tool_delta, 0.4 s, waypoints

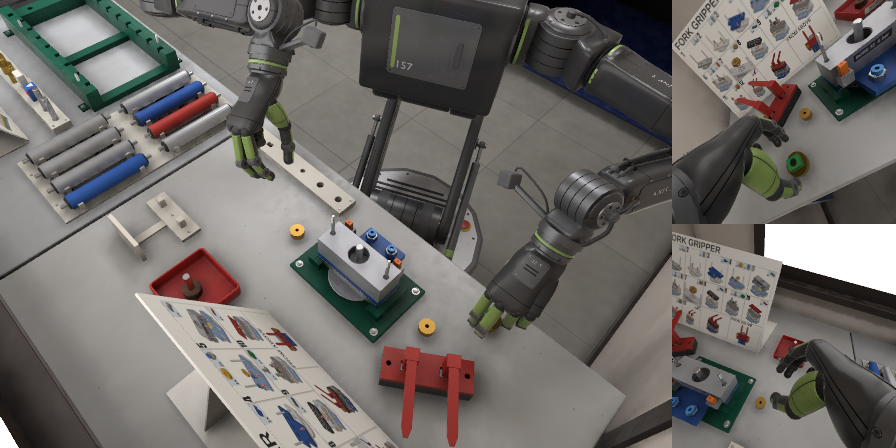R -87 591 538, 31 90 -31, -70 0 -71, 29, tips 15 25 124, 24 69 125, 7 69 125, -10 40 66, -22 39 60. L 255 707 345, 0 100 1, 70 -1 72, 58, tips 15 -10 124, 24 -83 125, 6 -84 125, -10 -40 66, -22 -39 59. Base. Camera 757, 1 81 58, 100 -1 0

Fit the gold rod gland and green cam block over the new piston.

R500500500500500500501t500499500i500500500m500500500r500500499l500500500 L499501531500500500500t501501500i500499500m500500500r500500500l500500500
